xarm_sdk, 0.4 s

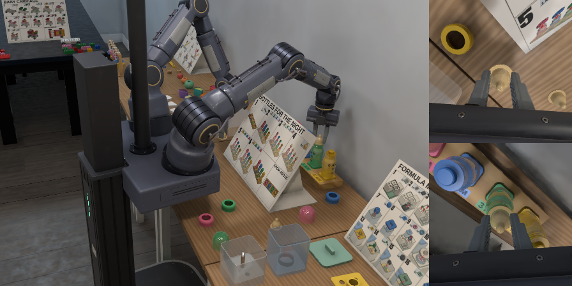R 641 -98 147, 0 0 -100, 60 -80 0, 27. L 407 222 75, 0 0 -100, -80 -60 0, 28. Base. Camera -490 -1265 954, 44 76 -47, 87 -49 3
right.set_servo_cartesian([640.8, -98.3, 146.9, -179.9, 0.2, 37.0])
right.set_gripper_position(209)
left.set_servo_cartesian([407.5, 221.6, 75.2, -179.9, 0.0, -53.0])
left.set_gripper_position(214)
base.move(0.0, 0.0, 0.0)

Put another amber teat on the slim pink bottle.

right.set_servo_cartesian([640.7, -98.1, 146.0, -179.9, 0.3, 37.0])
right.set_gripper_position(325)
left.set_servo_cartesian([424.5, 225.8, 116.7, -179.8, 0.0, -52.9])
left.set_gripper_position(168)
base.move(-0.2, -0.1, 0.0)
